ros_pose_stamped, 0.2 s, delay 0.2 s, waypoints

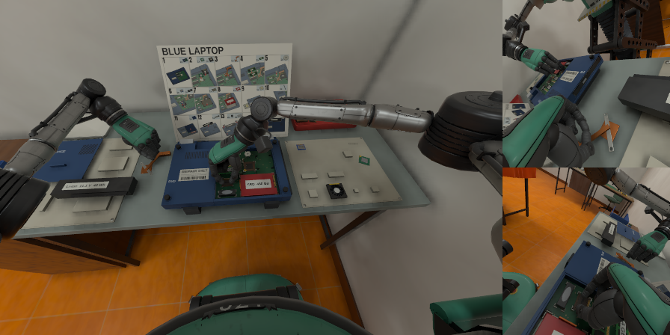R 409 29 33, -21 0 -98, 1 100 0, 4, tips 15 33 125, 15 60 126, 6 44 70, -10 40 61, -21 40 56. L 536 276 2, -5 -8 -100, 52 85 -9, 0, tips 18 -39 106, 19 -51 108, 7 -44 68, -10 -41 60, -22 -41 55. Base. Head -6 46. Camera 137 -8 453, 59 -7 -80, -10 -100 1
right_pose: {position: {x: 0.4090, y: 0.0291, z: 0.0333}, orientation: {x: -0.003, y: -0.994, z: -0.001, w: 0.108}}
right_gripper: {position: 0.0041}
right_thumb: {thumb_x: 0.0153, thumb_y: 0.0331, thumb_z: 0.1246}
right_index: {index_x: 0.0154, index_y: 0.0604, index_z: 0.1258}
right_middle: {middle_x: 0.0063, middle_y: 0.0440, middle_z: 0.0700}
right_ring: {ring_x: -0.0100, ring_y: 0.0404, ring_z: 0.0613}
right_little: {little_x: -0.0209, little_y: 0.0399, little_z: 0.0557}
left_pose: {position: {x: 0.5363, y: 0.2764, z: 0.0022}, orientation: {x: -0.273, y: -0.961, z: 0.045, w: 0.011}}
left_gripper: {position: 0.0000}
left_thumb: {thumb_x: 0.0177, thumb_y: -0.0393, thumb_z: 0.1057}
left_index: {index_x: 0.0192, index_y: -0.0510, index_z: 0.1075}
left_middle: {middle_x: 0.0068, middle_y: -0.0440, middle_z: 0.0681}
left_ring: {ring_x: -0.0101, ring_y: -0.0414, ring_z: 0.0605}
left_little: {little_x: -0.0218, little_y: -0.0407, little_z: 0.0549}
base: {forward: 0.0000, left: 0.0000, turn_left: 0.000}
head: {pan: -0.100, tilt: 0.798}

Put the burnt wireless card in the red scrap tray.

right_pose: {position: {x: 0.4092, y: 0.0287, z: 0.0361}, orientation: {x: -0.002, y: -0.995, z: -0.005, w: 0.103}}
right_gripper: {position: 0.0000}
right_thumb: {thumb_x: 0.0164, thumb_y: 0.0486, thumb_z: 0.1198}
right_index: {index_x: 0.0176, index_y: 0.0460, index_z: 0.1209}
right_middle: {middle_x: 0.0063, middle_y: 0.0440, middle_z: 0.0662}
right_ring: {ring_x: -0.0099, ring_y: 0.0414, ring_z: 0.0577}
right_little: {little_x: -0.0212, little_y: 0.0408, little_z: 0.0531}
left_pose: {position: {x: 0.5363, y: 0.2761, z: 0.0017}, orientation: {x: -0.273, y: -0.961, z: 0.045, w: 0.012}}
left_thumb: {thumb_x: 0.0177, thumb_y: -0.0409, thumb_z: 0.1053}
left_index: {index_x: 0.0197, index_y: -0.0498, index_z: 0.1065}
left_middle: {middle_x: 0.0068, middle_y: -0.0440, middle_z: 0.0682}
left_ring: {ring_x: -0.0102, ring_y: -0.0416, ring_z: 0.0603}
left_little: {little_x: -0.0212, little_y: -0.0408, little_z: 0.0544}
base: {forward: 0.0001, left: -0.0002, turn_left: 0.000}
